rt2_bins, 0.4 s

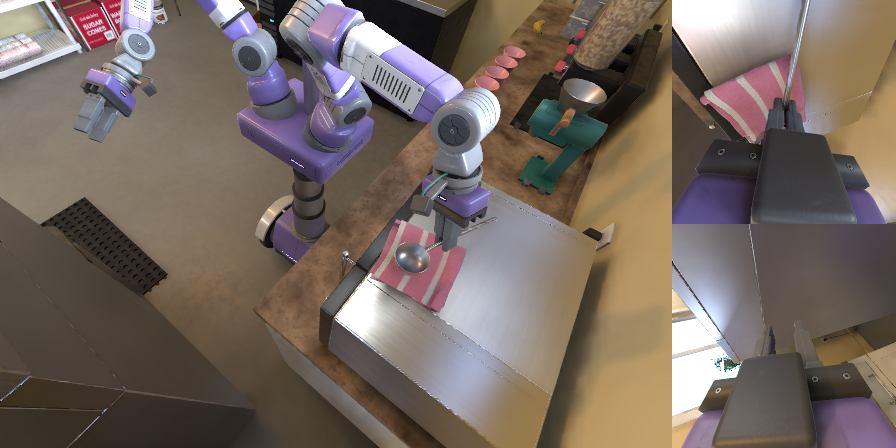R 539 -153 351, 88 32 -34, -28 -21 -94, 30. L 294 591 361, 12 31 -94, 33 88 34, 7. Camera 648 576 825, -46 -29 -84, -61 79 6

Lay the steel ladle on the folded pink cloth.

0 128 128 128 128 128 128 172 128 128 121 128 128 128 255
